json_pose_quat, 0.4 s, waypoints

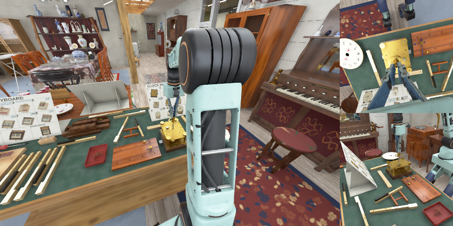R 491 -113 217, 0 0 -100, -1 100 0, 9. Base. Camera 2 103 603, 76 -30 -58, -37 -93 0
{"arm": {"position": [0.491, -0.113, 0.217], "rotation": [0.000, 0.003, -1.000, 0.002], "gripper": 0.009}, "base": [0.000, 0.000, 0.000]}

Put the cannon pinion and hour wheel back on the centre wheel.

{"arm": {"position": [0.491, -0.112, 0.211], "gripper": 0.000}}
